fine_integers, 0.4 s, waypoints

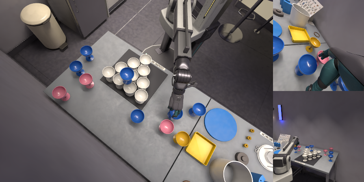R 516 592 148, -1 0 -100, 57 82 -1, 93, tips 15 -10 122, 24 104 119, 6 105 123, -9 31 78, -18 32 70. Base. Camera 859 621 981, -22 -27 -94, -85 52 5
51588,59185,14772,-9408,-29899,60,9310,1506,-993,12193,2426,10358,11910,648,10522,12298,-861,3132,7822,-1841,3227,7008,0,0,0

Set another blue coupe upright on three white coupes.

50914,62621,12230,-8901,-30113,5,9310,1513,-976,12196,2421,10379,11938,643,10560,12293,-879,3080,7743,-1756,3220,6976,2,1,0
